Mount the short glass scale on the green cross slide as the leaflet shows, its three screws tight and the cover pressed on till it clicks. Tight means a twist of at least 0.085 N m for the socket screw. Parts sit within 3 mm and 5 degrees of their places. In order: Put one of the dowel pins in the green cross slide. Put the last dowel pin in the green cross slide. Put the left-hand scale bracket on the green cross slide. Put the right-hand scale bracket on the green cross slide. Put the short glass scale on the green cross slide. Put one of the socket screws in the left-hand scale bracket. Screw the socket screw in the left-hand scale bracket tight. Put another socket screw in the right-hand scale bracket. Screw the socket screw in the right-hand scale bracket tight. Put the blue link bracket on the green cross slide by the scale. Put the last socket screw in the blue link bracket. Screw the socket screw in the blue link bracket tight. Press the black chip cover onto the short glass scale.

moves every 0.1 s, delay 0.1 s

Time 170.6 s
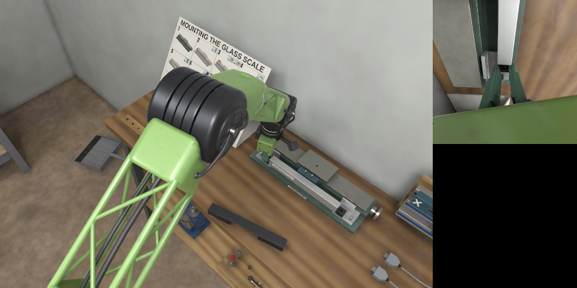C552 R539736417499600500464500407016e491601341

hold
hold
hold
hold
R500499500500511500500
R500499501500522500500
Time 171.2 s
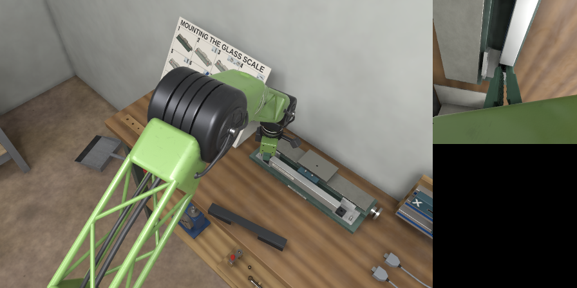C552 R539736417500600500477500403008e491601341

R501499501500526500500
R501499501500524500500
R501499500500515500500
hold
hold
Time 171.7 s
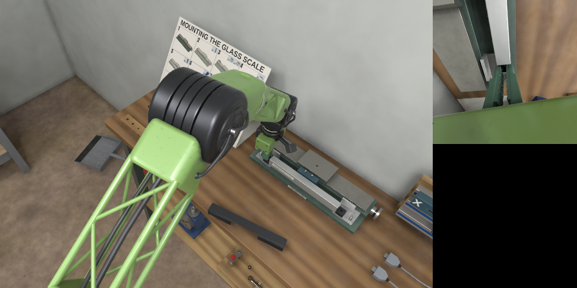C552 R539736418499600500442500418008e491601341

R500499500500500499514
R500499500500500499510
hold
R500501500
R500499500
